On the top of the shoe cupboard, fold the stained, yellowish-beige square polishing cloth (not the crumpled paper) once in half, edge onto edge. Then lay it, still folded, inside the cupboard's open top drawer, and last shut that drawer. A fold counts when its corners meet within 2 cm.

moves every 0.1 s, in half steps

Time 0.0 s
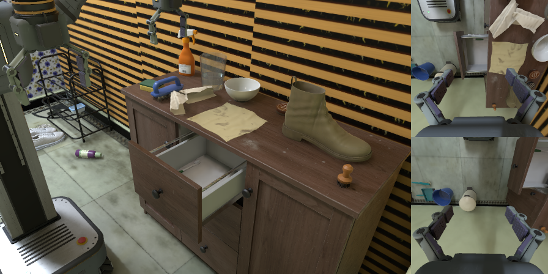C532 R430566393500600500571500570106e358533422 L473570504500600500571500571106e416518562

R494500501 L496498502
L499498503
L503498507499500498500
L516498517498502494500
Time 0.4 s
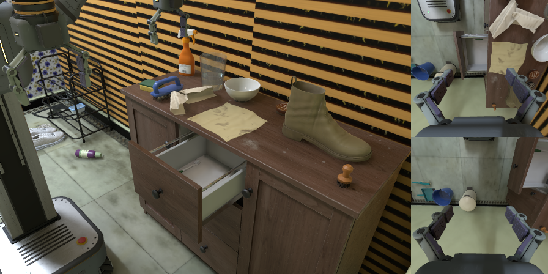C532 R430566393500600500571500570106e358534422 L474570504500600500571500570106e416518562

Re497494503 L529498531496502491500
R493498503 L544502546493502490500
L558508558492502486500
L568518566491502484500
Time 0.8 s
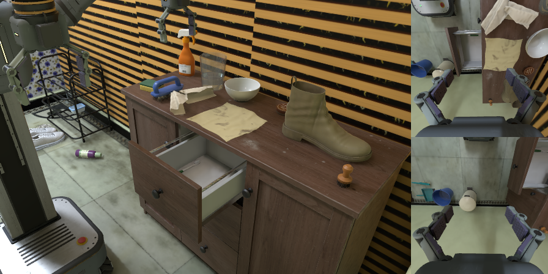C532 R430566393500600500571500570106e358534422 L482571512506600495572499569106e418526567

L576530569493502483500
L577542567494500485500
L578556560494500485500
L575570548495498489500
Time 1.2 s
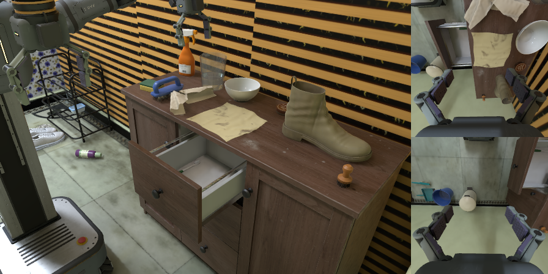C532 R430566393500600500571500570106e358534422 L495578522514599490572497569106e424545573

L569584533496498491500e542642477
L561590515e543640457
L550594494e545642439
Re499498503 L540590472502502499500e540626426
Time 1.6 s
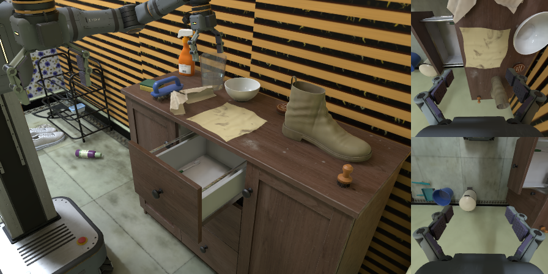C532 R430565393500600500571500570106e358535422 L505592524516598488572497570106e430567568

Re497492503 L529582457503504501500e536608417
Re494480507 L521570447503504503500e532590412
L511558445504504505500e525572417
L504544450503504503500e520554426
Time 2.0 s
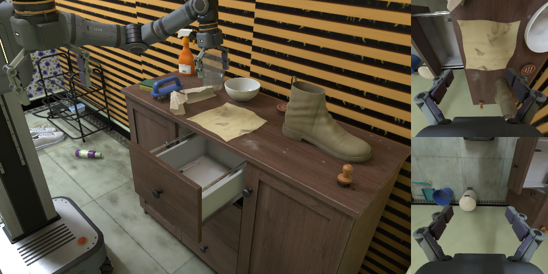C532 R430566393500600500571500570106e358534422 L509603516513599489573498568106e435582556

Re499500503 L499532459503504503500
L499518472
L497508484
hold
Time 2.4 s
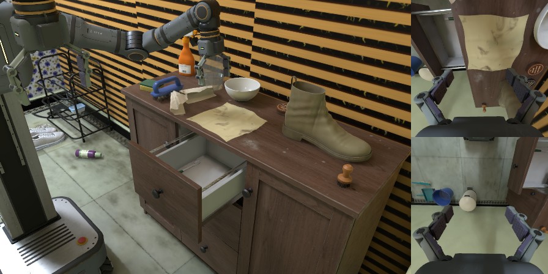C532 R430566393500600500571500570106e358534422 L510607512512599490574498567106e437587549

hold
hold
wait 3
L494496501
L492494501
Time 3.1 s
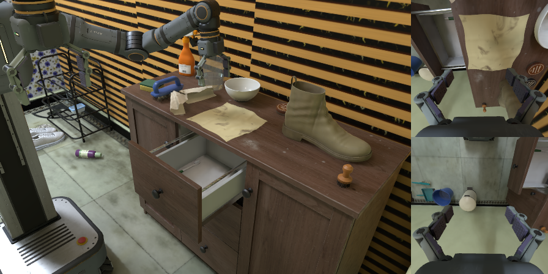C532 R430566393500600500571500570106e358534422 L510607512512599490574498567106e437587549

hold
hold
hold
L496506502501500502493
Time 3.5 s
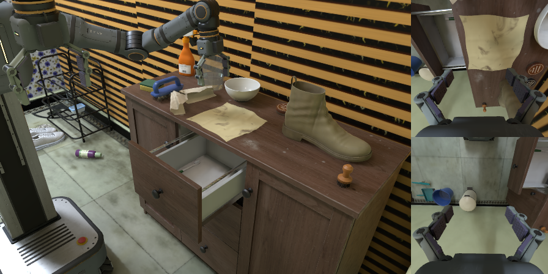C532 R430566393500600500571500570106e358534422 L509607512512599490574498567106e437587549

L498516501503500503474
L499534498504500505500
L501550497507500506460
L501564497508500509462
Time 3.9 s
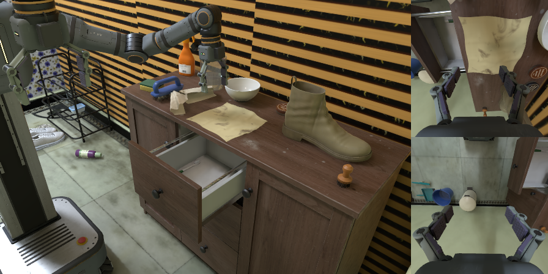C532 R430566393500600500571500570106e358534422 L510613511509599492574498567076e437589547

L501572497509500511460
L501576497509500511467
L501576497508500509470
L501570497508500509500
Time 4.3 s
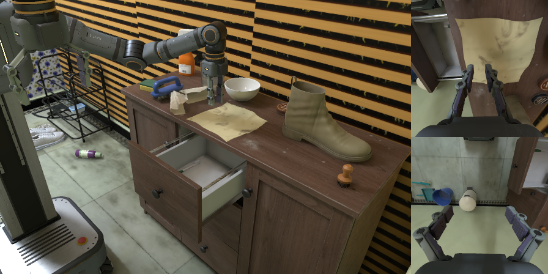C532 R430566393500600500571500570106e358534422 L511625511503600497574500567024e437593541

L499564498508500508500
L497552499
L498542501
L496530502
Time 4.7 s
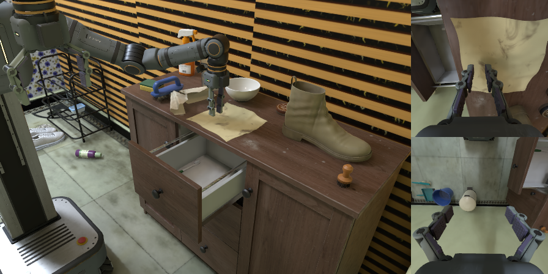C532 R430566393500600500571500570106e358534422 L511634511500600500575500567024e436596537

L496518502
hold
hold
hold
hold
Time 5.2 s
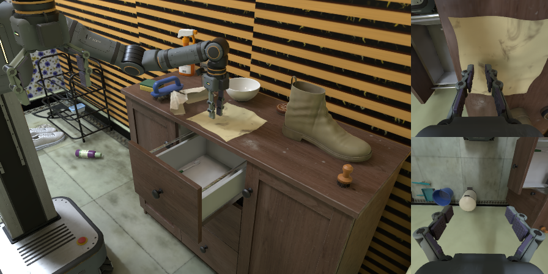C532 R430566393500600500571500570106e358534422 L511636511500600500575500567024e436597538

L496500502
L496504502
L496510502
L497512499
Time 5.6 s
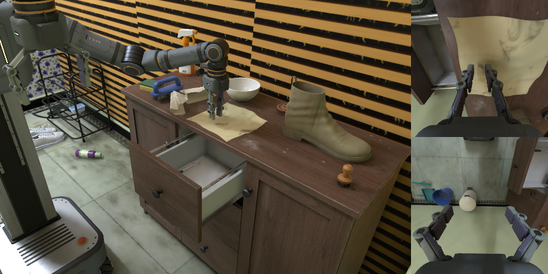C532 R430566393500600500571500570106e358534422 L511637511500600500575500567024e436597538

L497512499
L497512499
L496510502
L496510502
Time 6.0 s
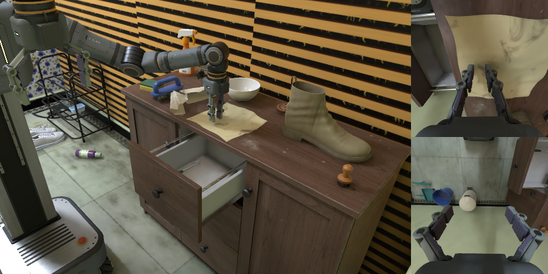C532 R430566393500600500571500570106e358534422 L511640511500600500575500567024e435598537

L496510500
L496510500
L496510500
L496510502
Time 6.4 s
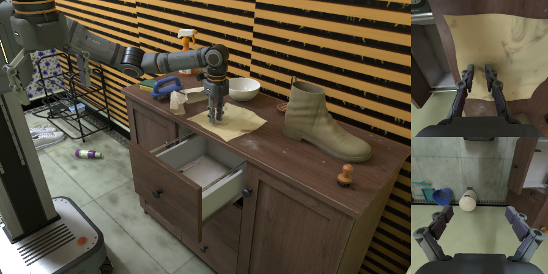C532 R430566393500600500571500570106e358534422 L511642511500600500575500567024e435598537

L496510502
L496508502
L496508500
L496508500
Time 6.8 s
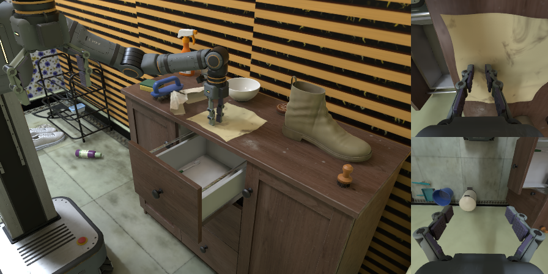C532 R430566393500600500571500570106e358534422 L511644511500600500575500567024e435599537

L497510499
L496496500500500500497
L496496500500500500496
L498498501500500500490
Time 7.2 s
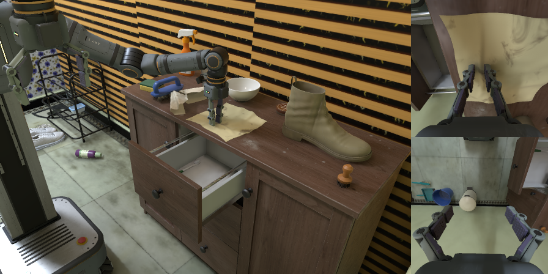C532 R430566393500600500571500570106e358534422 L511644511500600500575500567019e435599537

L498496501500500500505
L496496502500500500508
hold
hold
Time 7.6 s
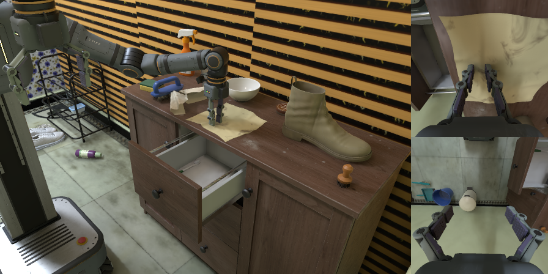C532 R430566393500600500571500570106e358534422 L511644511500600500575500567023e435599537

hold
L496500500
L490500498
L478500490
L464502483
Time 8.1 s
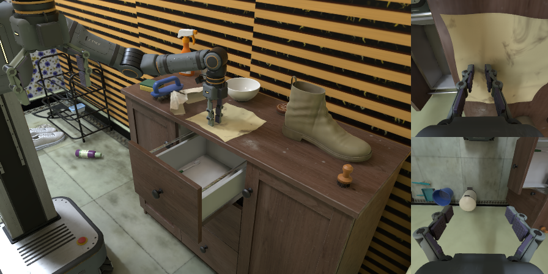C532 R430566393500600500571500570106e358534422 L510644510500600500574500567023e434600538

L453502477
L448502475
L450502476
L459500481
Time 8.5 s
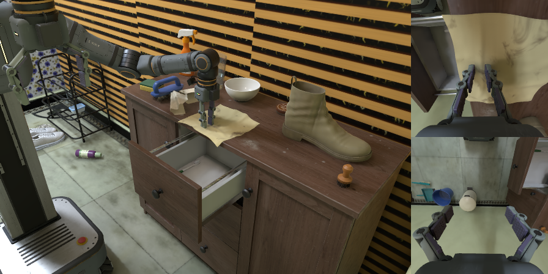C532 R430566393500600500571500570106e358534422 L503644506501600500575499567023e431602543

L470490487
L485478496
L509466511497500497500
L535462531492500492500
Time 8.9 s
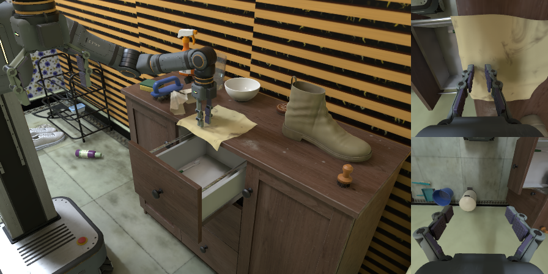C532 R430566393500600500571500570106e358534422 L501641506501600500575499567023e431602545

L563466553485500487500
L583476571480500485500
L599482581479500481500
L602486584478500479500
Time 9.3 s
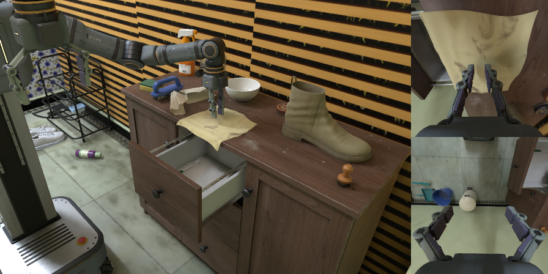C532 R430566393500600500571500570106e358534422 L515637517508599489575501567023e433595548

L599488581480500480500
L588494577486500482500
L569500564
L548506549497500493500
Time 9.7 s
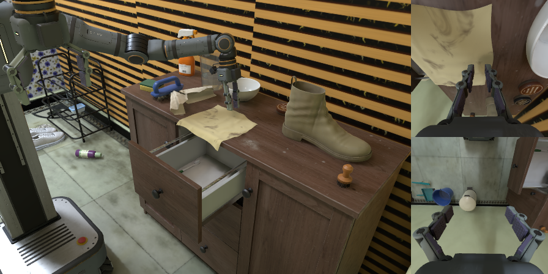C532 R430566393500600500571500570106e358534422 L529637529516597481575501566023e438589544

L525506528
hold
hold
hold
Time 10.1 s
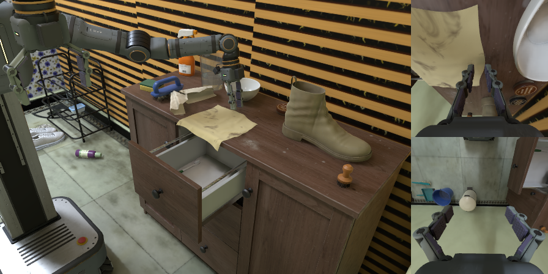C532 R430566393500600500571500570106e358534422 L532638531517597481575500566023e440585540

hold
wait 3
L493496499
hold
L493496499
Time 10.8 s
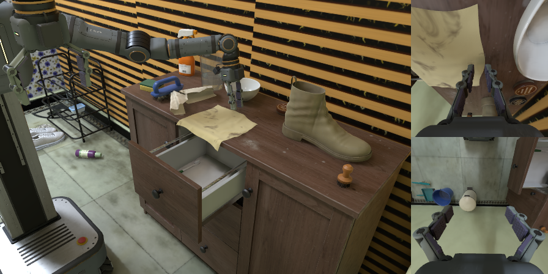C532 R430566393500600500571500570106e358534422 L532638531517597481575500566023e440585540

hold
hold
L496498500
L501508502499496498500
L505520502497494499500
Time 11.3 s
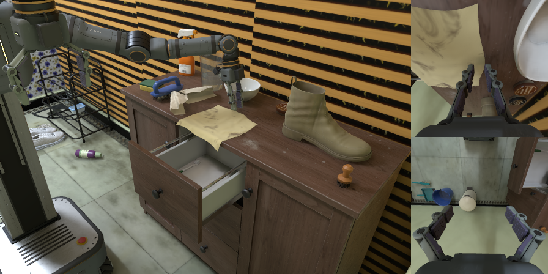C532 R430566393500600500571500570106e358534422 L532639531517597481574500567023e440585540

L503526503
L501528502499496498500
L497520499
L497512499
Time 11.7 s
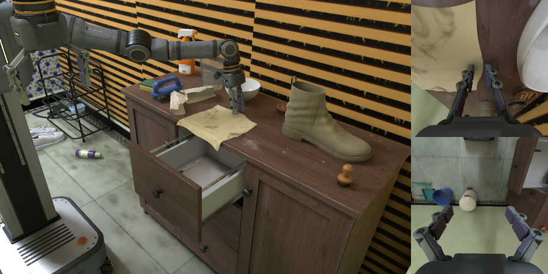C532 R430566393500600500571500570106e358534422 L533643531518596480573500569023e441583537

L495506498
L495506498500500500492
L492504497
L491504495500500500485
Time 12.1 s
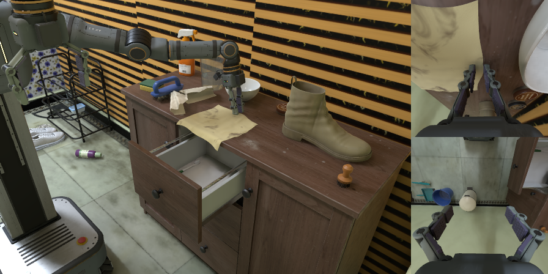C532 R430566393500600500571500570106e358534422 L533643531518596480573500569012e442582536

L491504495
L489502496502500499495
L489502494
L489502496
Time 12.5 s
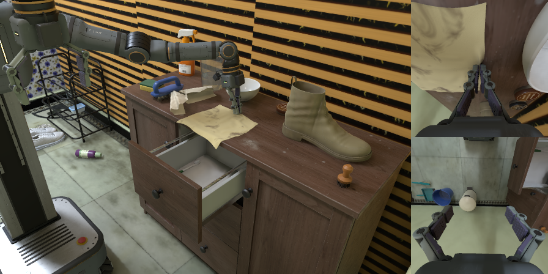C532 R430566393500600500571500570106e358534422 L533644530519596481573500569002e441585538

L489504496
hold
hold
hold
hold
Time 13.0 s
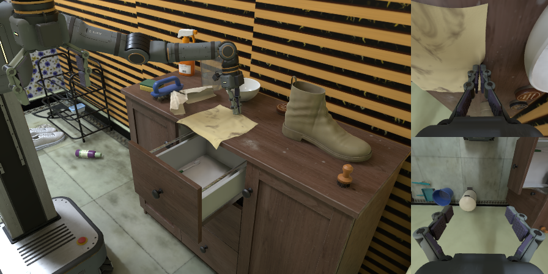C532 R430566393500600500571500570106e358534422 L532644530519596481573499569002e440587539

L496498502503500497500
L497496503506500493500
L503496507510500487500
L510494513513500484500
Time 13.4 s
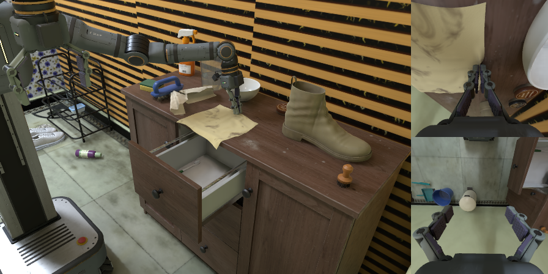C532 R430566393500600500571500570106e358534422 L533643530523596484573494569002e439589541

L518494521516500482500
L521494524516500482500
L520494522514500483500
L516494517511500486500
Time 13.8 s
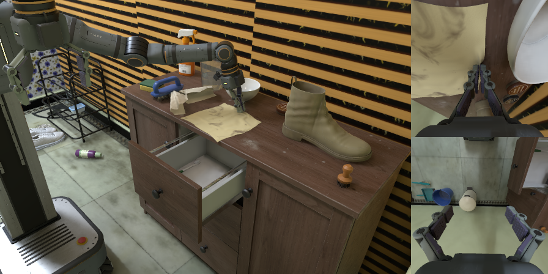C532 R430566393500600500571500570106e358534422 L537643534531595492571482568002e437591543

L509496511
L502496506504500494500
hold
hold
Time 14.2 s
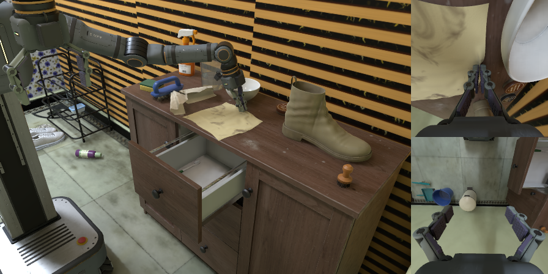C532 R430566393500600500571500570106e358534422 L538643535534594494571478567002e437591544

hold
hold
L490492498500502500500
L486488493502504499500
L475480487505506496500
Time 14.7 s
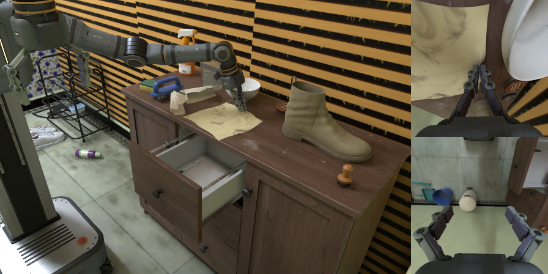C532 R430566393500600500571500570106e358534422 L537642534535594494572478566002e436592545

L464474478507508491500
L455476472511508484500
L447482464515508480500
L440488458518506477500
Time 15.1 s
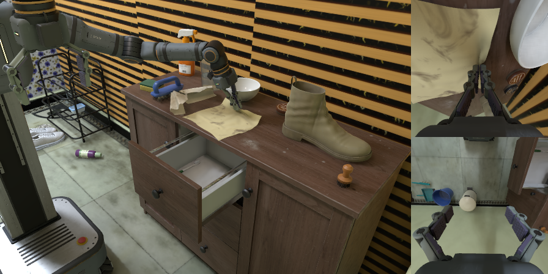C532 R430566393500600500571500570106e358534422 L531639530543590500571466562002e431593556

L437492455519504474500
L435494452521502473500
L435494452522502471500
L433490451524502470500
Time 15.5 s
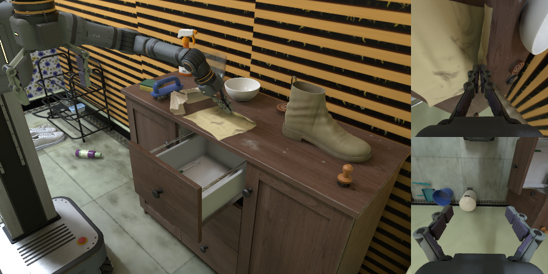C532 R430566393500600500571500570106e358534422 L522638522557582510565448555002e426588567

L431484452523502468500
L430480450524500470500
L430478450522500471500
L430478450517498475500
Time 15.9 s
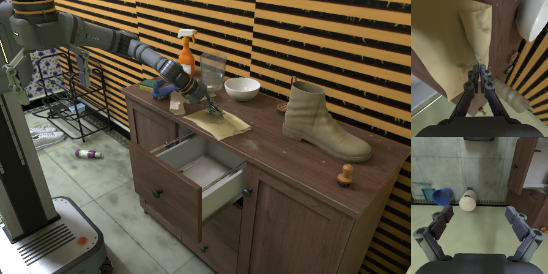C532 R430566393500600500571500570106e358534422 L511636514569570519556432547002e423591569

L431480452514498481500
L434488454
L440498457501500497500
L449512463494500507500
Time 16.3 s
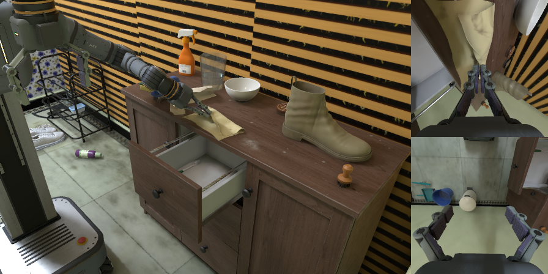C532 R430566393500600500571500570106e358534422 L501635507573565522552427545002e418604564

L457524471487500516500
L468530477484500522500
L476532484482500523500
L484526489483500521500
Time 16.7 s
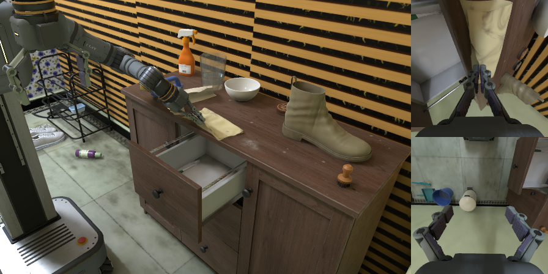C532 R430566393500600500571500570106e358534422 L496639503566573517558436550002e417606563

L489518494487500516500
hold
L496502500496500506500
hold
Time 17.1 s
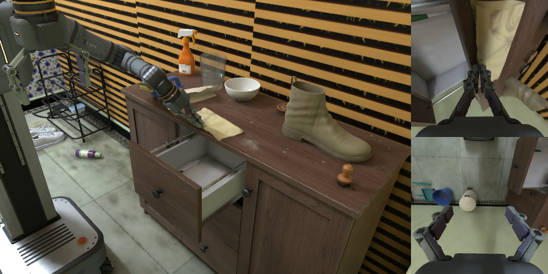C532 R430566393500600500571500570106e358534422 L495642502561578513563443553002e418603564

hold
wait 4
L499498503
hold
hold
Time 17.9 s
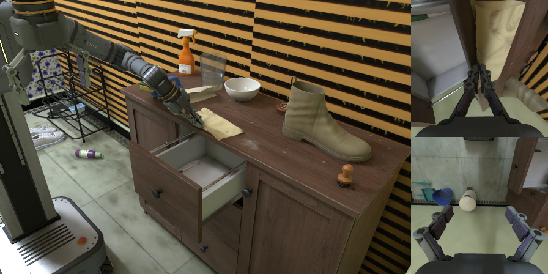C532 R430566393500600500571500570106e358534422 L496642502560579513563443553002e419603565

hold
L498494501500500500511
L498492501500500500527
L498490501
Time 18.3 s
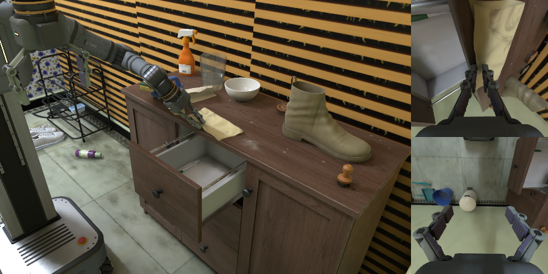C532 R430566393500600500571500570106e358534422 L496642502560579513563443553017e419603565

L496490502
L494490501
L494486501500500504504
L495474498497500512500
